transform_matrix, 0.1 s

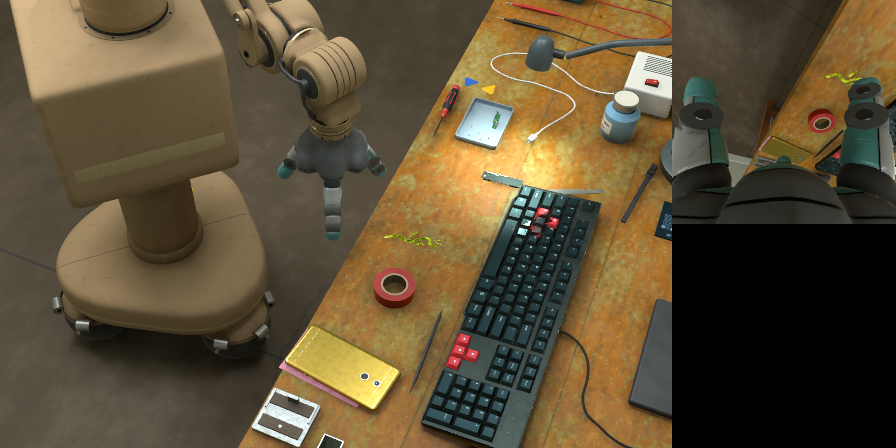R 224 -551 130, -1 1 -100, 65 -76 -1, 133, tips 0 -81 120, 69 40 120, -69 40 119. Camera -65 -1401 1080, 21 62 -75, 94 -35 -2
matrix: 0.759 0.651 -0.005 0.224 0.651 -0.759 0.009 -0.551 0.002 -0.010 -1.000 0.130; gripper: 0.133; thumb: 0.000 -0.081 0.120; index: 0.069 0.040 0.120; middle: -0.069 0.040 0.119

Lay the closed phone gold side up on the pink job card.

matrix: 0.759 0.652 -0.002 0.230 0.652 -0.759 0.004 -0.542 0.001 -0.004 -1.000 0.131; thumb: 0.000 -0.080 0.120; middle: -0.069 0.040 0.120
